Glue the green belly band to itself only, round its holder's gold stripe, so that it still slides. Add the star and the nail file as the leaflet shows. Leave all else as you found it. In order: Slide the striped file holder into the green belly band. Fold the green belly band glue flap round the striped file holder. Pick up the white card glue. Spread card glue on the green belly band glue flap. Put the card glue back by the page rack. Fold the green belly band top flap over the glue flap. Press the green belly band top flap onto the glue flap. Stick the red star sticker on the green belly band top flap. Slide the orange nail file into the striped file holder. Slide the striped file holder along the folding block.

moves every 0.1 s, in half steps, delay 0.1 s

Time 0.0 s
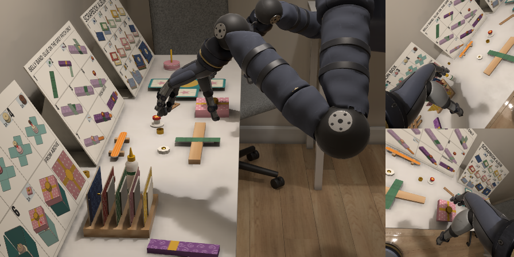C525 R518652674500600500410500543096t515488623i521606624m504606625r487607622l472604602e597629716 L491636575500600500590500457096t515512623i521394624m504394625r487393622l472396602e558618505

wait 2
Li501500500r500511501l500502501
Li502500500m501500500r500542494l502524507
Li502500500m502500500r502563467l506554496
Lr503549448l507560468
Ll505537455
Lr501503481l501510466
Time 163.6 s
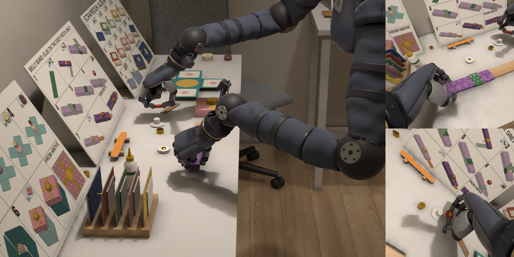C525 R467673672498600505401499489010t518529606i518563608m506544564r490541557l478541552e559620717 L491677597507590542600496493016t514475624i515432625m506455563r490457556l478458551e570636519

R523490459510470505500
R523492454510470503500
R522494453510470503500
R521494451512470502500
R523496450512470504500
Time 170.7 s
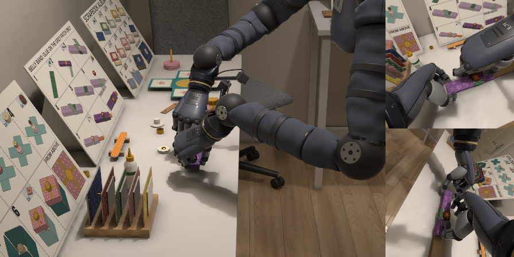C525 R492675617492600503467500406022t517521607i517573607m506543574r490540566l479539559e544618705 L491677597507590542600496493016t514474624i515432625m506455563r490457556l478458551e570636519

hold
hold
hold
Rt501509500i501492500
Rt501512500i501488501
Ri501488501
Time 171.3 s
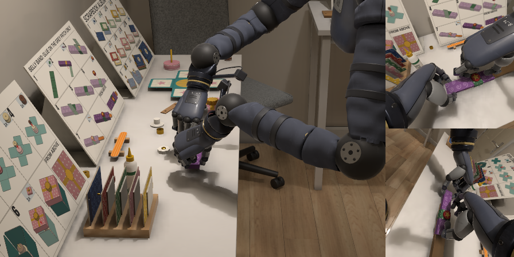C525 R492675617493600502467500406015t517525607i517568608m506543574r490540566l479539559e544618705 L491677597507590542600496493016t514474624i515432625m506455563r490457556l478458551e570636519

R501500497t500506500i500495500
Rt500503499i501495499
Rt500504499
Rt500495499i501496499
Rt500498500i500499500
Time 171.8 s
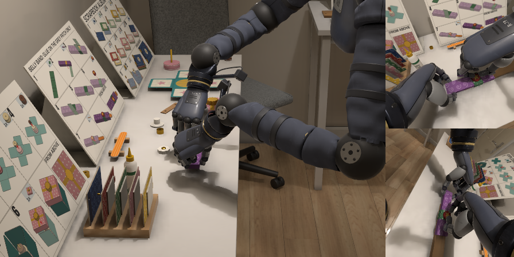C525 R492675617493600502467500406000t518535606i519557608m506543574r490540566l479539559e544618705 L491677597507590542600496493016t514474624i515432625m506455563r490457556l478458551e570636519

Ri500499500
Rt500504499i500497499m500500498r500500498l500500499
Rt500504500i500501500m500501500r501500500l500500501
Rt500502499i500498499r500500499l500499500
Rt500501501i500502501m500500501r500500501l500500501
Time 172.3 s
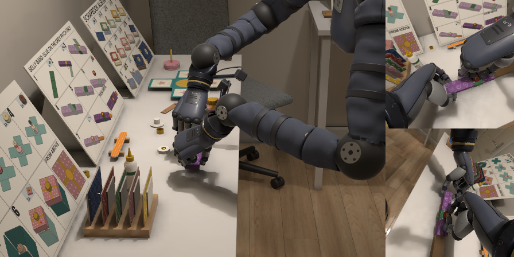C525 R492675617493600502467500406000t518536606i519556607m506544573r490540565l479539559e544618705 L491677597507590542600496493016t514474624i515432625m506455563r490457556l478458551e570636519

Rt500501500i500499500 Lt502491498
R500502500t500501501i500501501
hold
R501502502
R501502502
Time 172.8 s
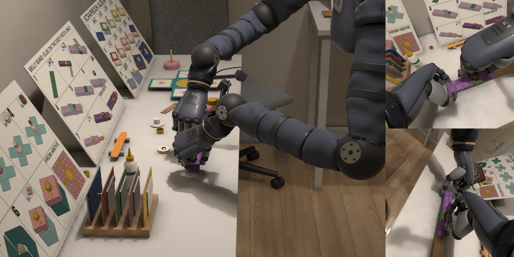C525 R492675617493600502467500406000t518537606i519556608m506543574r490540566l478539560e544618705 L491677597507590542600496493016t516474624i515432625m506455563r490457556l478458551e570636519

hold
R500502500
R500504500
R500504500
R500504500
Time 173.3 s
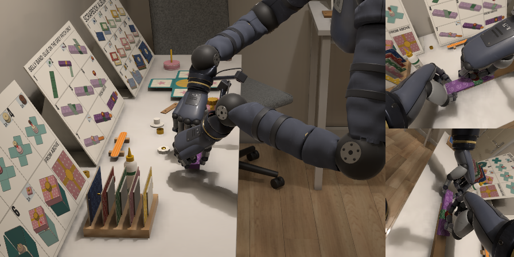C525 R492676617493600502467500406000t518537607i519556608m506543574r490540566l478539560e544618705 L491677597507590542600496493016t516474624i515432625m506455563r490457556l478458551e570636519

R500504500
R500506500
R500508500
R501510502i499501501
R500512500i499502501
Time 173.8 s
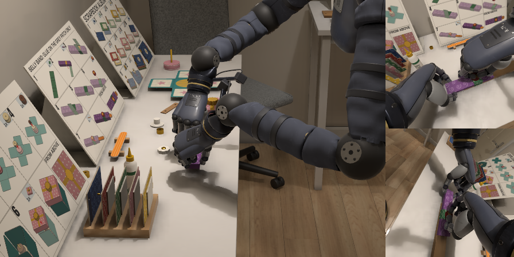C525 R492677617493600501467499406000t518537606i519556607m506543574r490540566l478539560e544618705 L491677597507590542600496493016t516474624i515432625m506455563r490457556l478458551e570636519

Lt499491498
R501512502
Rt500499501i499503502
hold
Ri499504503
hold
Rt500498502
hold
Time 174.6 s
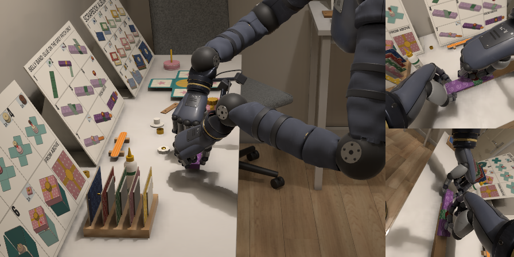C525 R492677617493600501467499406000t517538606i519556607m506543574r490540566l478539560e544618705 L491677597507590542600496493016t515474624i515431625m506455563r490457556l478458551e570636519

Ri498505504
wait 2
Rt500498502i498505504
Ri498506504
Rt500497502
Ri498506504
Rt500497502
Rt500497503
hold
Ri498505504
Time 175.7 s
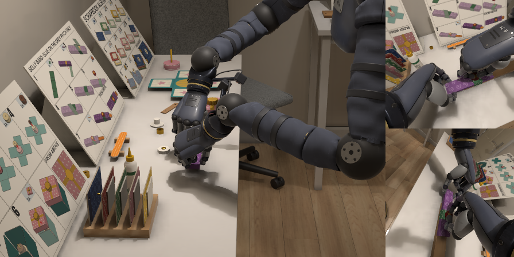C525 R492677617493600501467499406000t517537606i518557608m506543574r490540566l478539560e544618705 L491677597507590542600496493016t515474624i515431625m506455563r490457556l478458551e570636519

Ri498505504
hold
Rt500497502
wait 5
Ri499504504
Rt500497501
hold
Ri499504503
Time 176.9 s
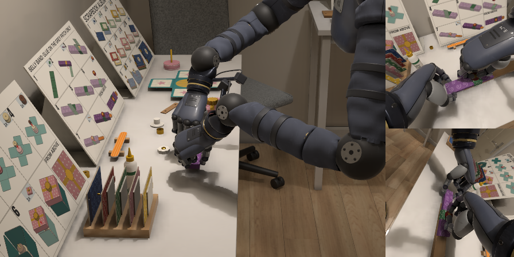C525 R492677617493600501467499406000t518536607i518557608m506543574r490540566l478539560e544618705 L491677597507590542600496493016t515474624i515431625m506455563r490457556l478458551e570636519

R501510504
R503506503
R501502502t500499501
R501498502
R503498501i499503502
R500498500t500502499i499502501
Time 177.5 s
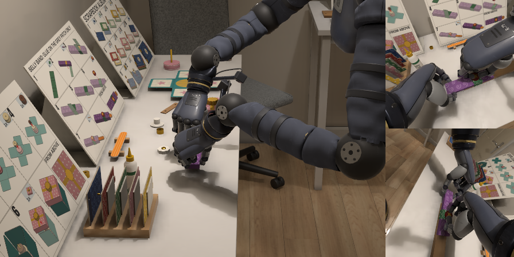C525 R492676617493600502467499406002t517535608i518560610m506543574r490540566l478539560e544618705 L491677597507590542600496493016t515474624i515431625m506455563r490457556l478458551e570636519

hold
R500500500i499500500
Ri500499499
hold
R500500500i500498499
